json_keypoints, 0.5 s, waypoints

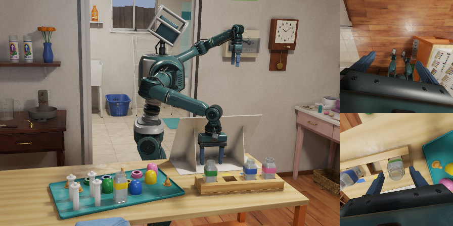R 222 -656 130, 0 0 -100, -99 -13 0, 68. L 494 176 448, 0 0 -100, 0 -100 0, 110. Base. Camera -48 -2035 689, 6 97 -25, 100 -6 3
{"right": {"points": [221.1, -656.0, 249.6, 265.2, -650.2, 129.8, 177.8, -662.1, 129.5]}, "left": {"points": [493.8, 176.1, 568.1, 494.0, 111.0, 448.2, 493.8, 241.0, 448.1]}, "base": [0.0, 0.0, 0.000]}

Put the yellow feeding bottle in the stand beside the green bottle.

{"right": {"points": [125.3, -685.8, 299.0, 168.4, -677.1, 178.9, 81.9, -694.7, 179.1]}, "left": {"points": [493.9, 176.1, 567.5, 494.0, 111.1, 447.6, 493.8, 241.1, 447.5]}, "base": [-0.2, 0.0, 0.000]}
